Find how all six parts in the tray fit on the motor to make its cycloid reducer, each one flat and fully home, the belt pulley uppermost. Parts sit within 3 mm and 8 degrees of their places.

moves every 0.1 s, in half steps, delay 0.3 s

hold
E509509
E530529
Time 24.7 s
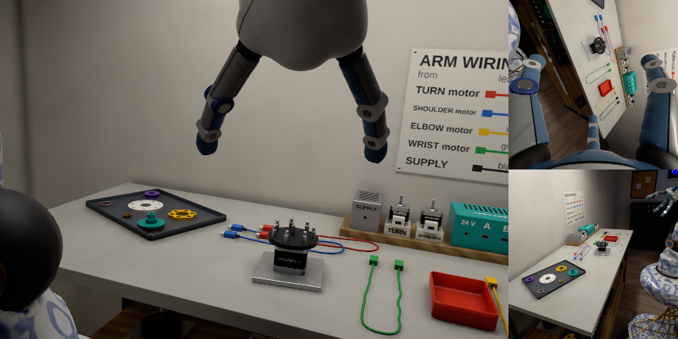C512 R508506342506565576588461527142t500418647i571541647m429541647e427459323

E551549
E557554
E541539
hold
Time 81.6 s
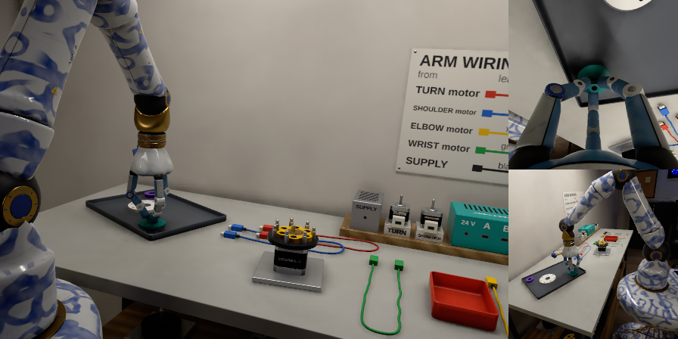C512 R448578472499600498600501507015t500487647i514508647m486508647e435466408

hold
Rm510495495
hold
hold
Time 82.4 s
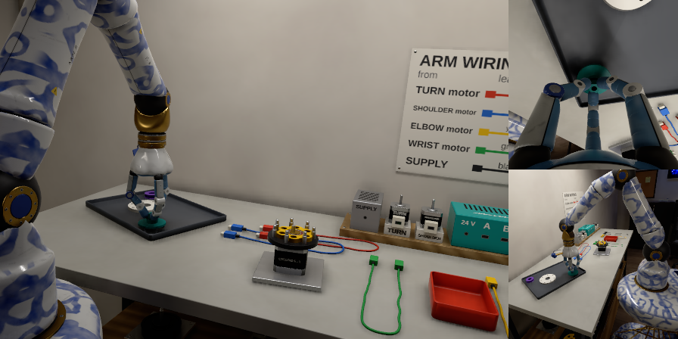C512 R448578472499600498600501507012t500488646i513507646m487507646e434466407

R531440480500498500500
R557434467500496500500
R581438454500494500500
R599446442498492500500
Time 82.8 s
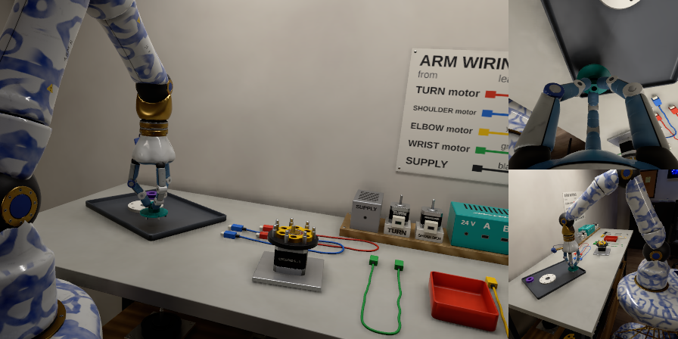C512 R450570471499600498600501507012t500488646i513507646m487507646e434465404

R607456434498490500500
R609466434498490500500
R611474434498490498500
R613478433498490498500
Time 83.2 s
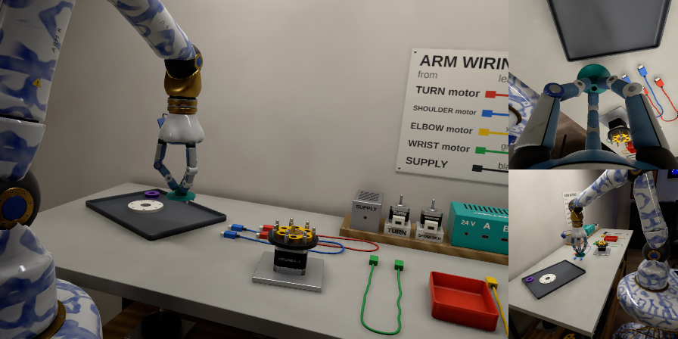C512 R471556458498600499599502513012t500488646i513507646m487507646e435460392

R613482433498490500500
R613488433500488500500
R604494437500488498500
R595498443500490498500
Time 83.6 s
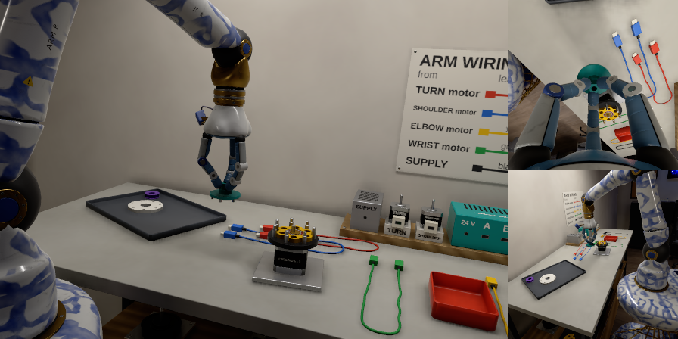C512 R495551442498600499598503521012t500488646i513507646m487507646e440461389

R579502454500492498500
R560508464500494498500e536512497
R538514476
R520518488500498498500
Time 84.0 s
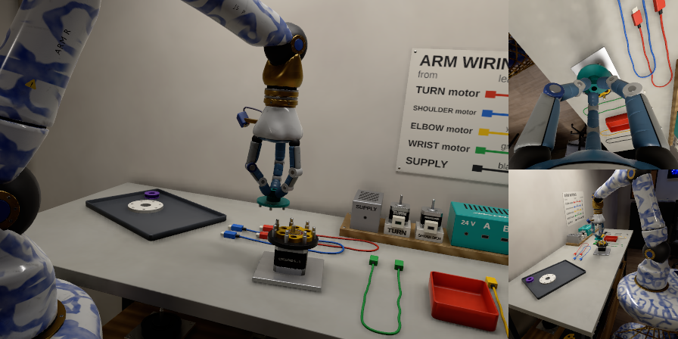C512 R516551430497600499596503529012t500488646i513507646m487507646e449463390

R507516497
R502510500
hold
hold
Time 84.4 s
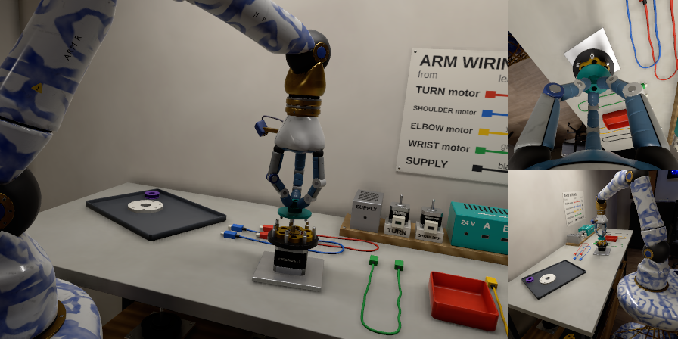C512 R521554426498600499595502531012t500488646i513507646m487507646e453465389

hold
Ri490495495m509494495
hold
hold
hold
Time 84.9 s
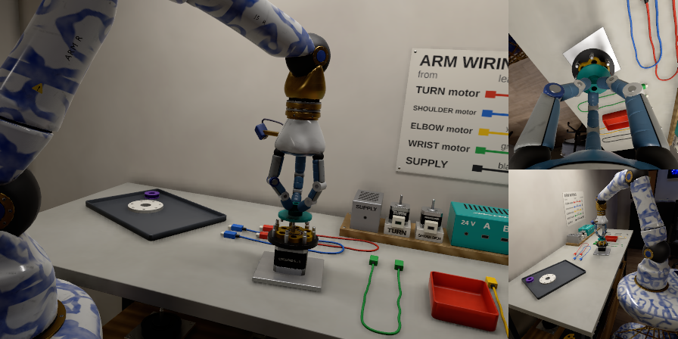C512 R521555426498600499595502531012t500488646i513507646m487507646e453465390

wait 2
R500504498
R500510498
R500512500
R498510500
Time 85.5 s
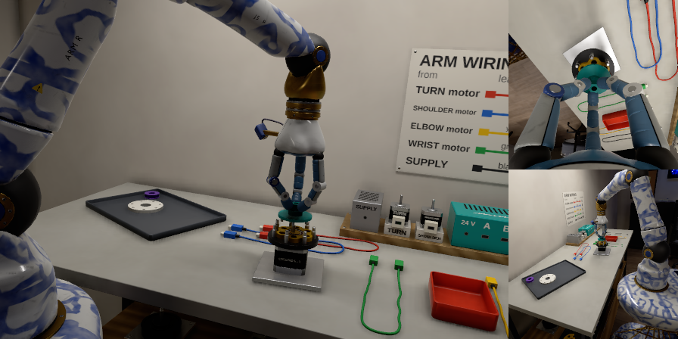C512 R521555426498600499595502531012t500488646i513508646m487507646e453465390

R498510498
R500508498
R500506500
R500506500
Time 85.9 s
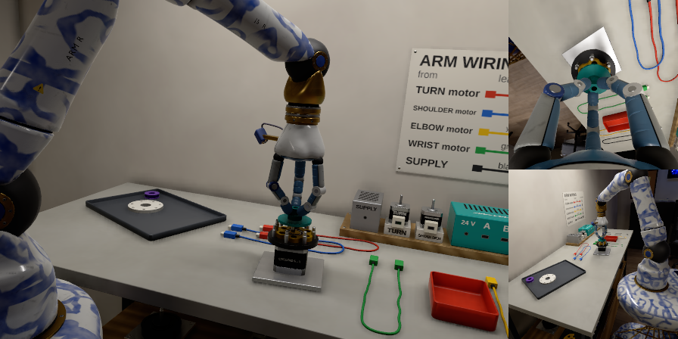C512 R521557426498600499595502531012t500488646i513508646m487507646e454465390

R500504500
R500504500
R500504500
R500504500
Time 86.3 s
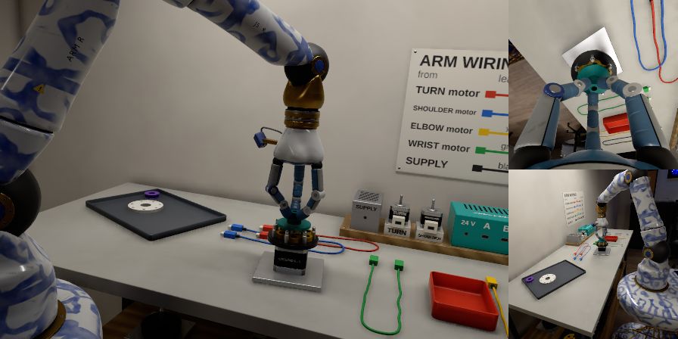C512 R521559426498600499595502531012t500488646i513508646m487507646e454466390

R500504500
R500504500
hold
hold
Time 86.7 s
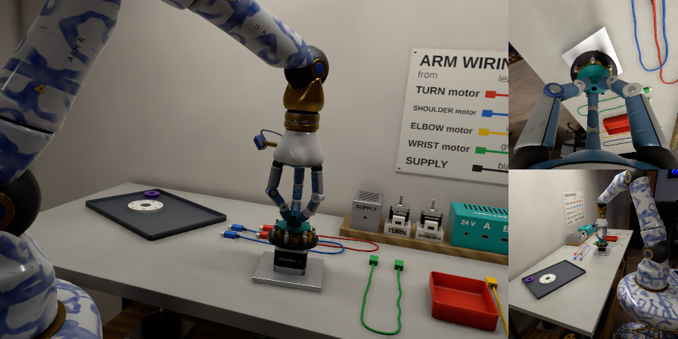C512 R521560426498600499595502531012t500488646i513508646m487507646e454466390

R500500500
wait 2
R500502500i491494495m510495495
R500504500
R498506500
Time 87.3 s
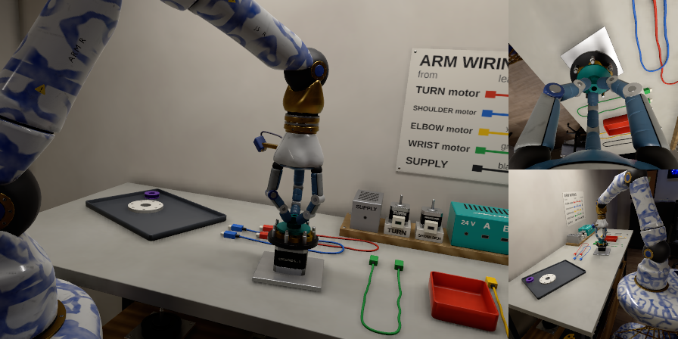C512 R521560426498600499595502531012t500488646i513508646m487507646e455466390

R498506500
hold
hold
R500500500t500506497i493495496m507496496
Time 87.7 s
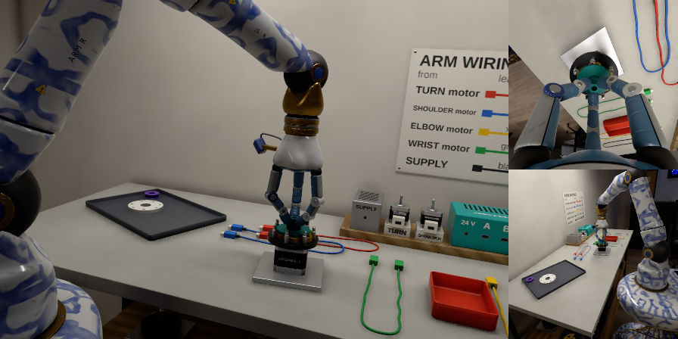C512 R521562426498600499595502531012t500488646i513507646m487507646e455466390

Rt500502499i498498499m503498499
Rt500499500i501500500m499500500
Rt500499500i501501500m499501500
Rt500498500i502501500m498501500
Rt500498500i502501500m498501500
Rt500494500i504502500m496502500
R500498500i503502500
Rt500495500m498501500
R500498500t500497500i502501500m498501500
R500492500t500492500i506504500m494504500
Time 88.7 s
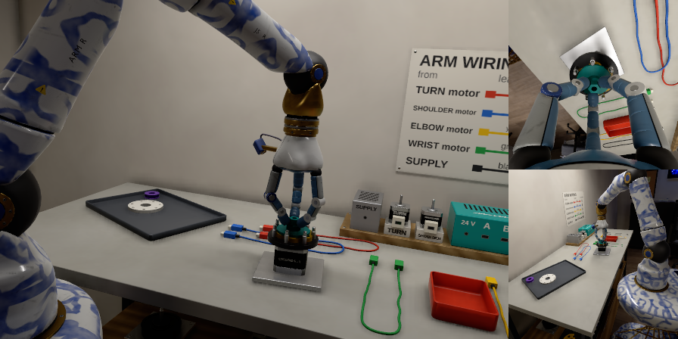C512 R521562426498600499595502531019t500484646i516509646m484509646e455466391

R498484502t500488500i511506500m489506500
R488476511t500483500i514508500m486509500
R476474523t500482500i516509500m484509500
R455480541t500482500i517510500m483510500
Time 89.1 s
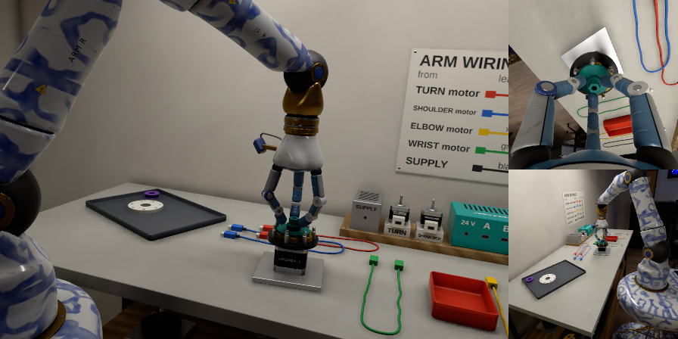C512 R521561426498600499595502531028t500478646i519511646m481511646e455466390

R435490562t500482500i517510500m483510500
R417500575t500487500
R410504583
R405508588i503502500
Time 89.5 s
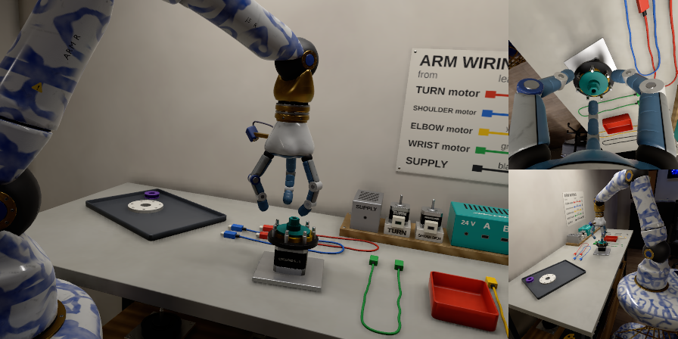C512 R514556433499600499595502531074t500454647i538522646m461522646e449464391

R405512586
R407514585
R407516585
R405518588
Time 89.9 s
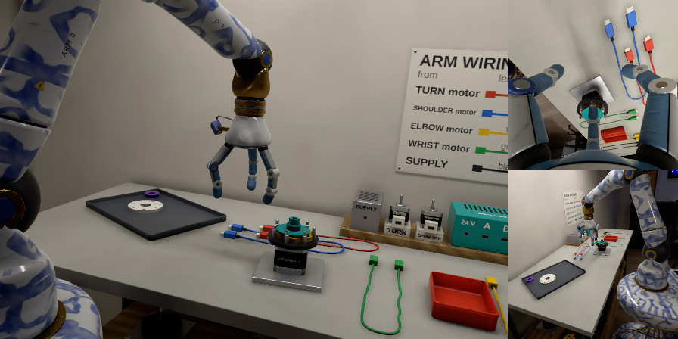C512 R494557452499600498595501531095t500444647i548528647m452528646e443463396

R405522588
R407522587
R407524585
R409526585
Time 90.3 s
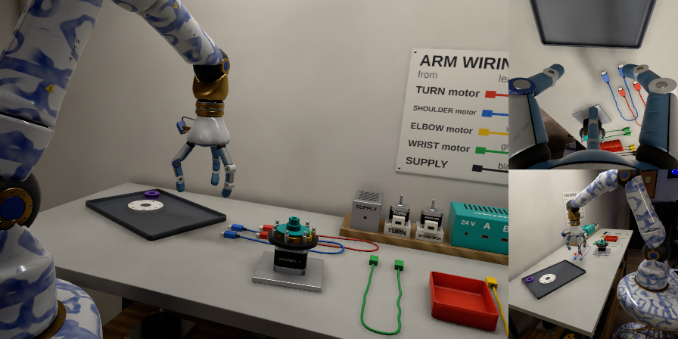C512 R476560468499600498595501531095t500444647i548528647m452528646e441465403

R410528583
R417530575
R427530567
R441530554
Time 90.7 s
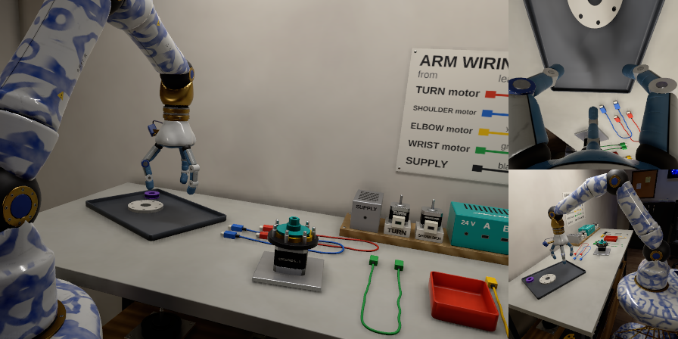C512 R456566488500600497595501531095t500444647i548528647m452528646e437471415

R457530541
R476530523
R490528510
R498518502
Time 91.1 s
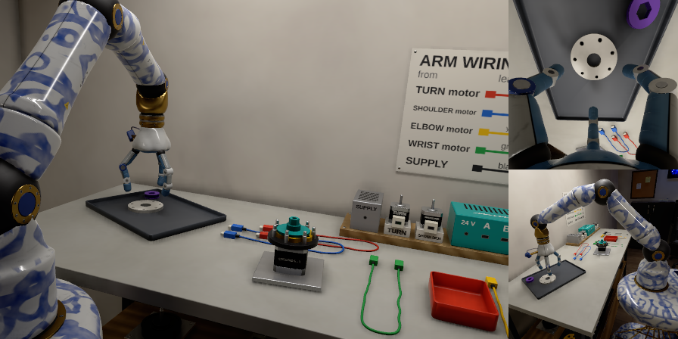C512 R439574504500600497595501531095t500444647i548528647m452528646e431482429

R500510500
hold
R502500500
hold
